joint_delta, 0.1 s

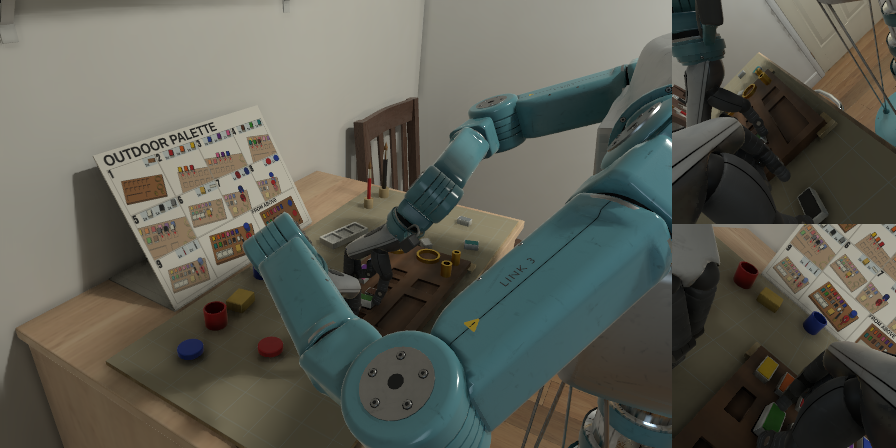R joints 76 0 -98 91 34 -82 100, 442 100 45, -6 9 -99, 100 2 -6, 14, tips 15 27 124, 15 66 125, 6 45 63. L joints 41 55 -44 103 92 -72 -60, 414 233 57, 0 0 -100, 1 100 0, 24, tips 15 -20 124, 15 -74 125, 6 -44 74. Torso joints 304. Base. Camera 88 742 554, 49 -75 -45, -84 -55 0

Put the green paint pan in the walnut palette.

R500495493494494496495486t502518495i502483495m500500500 L500500500499500500499501t500500500i500501500m500500500
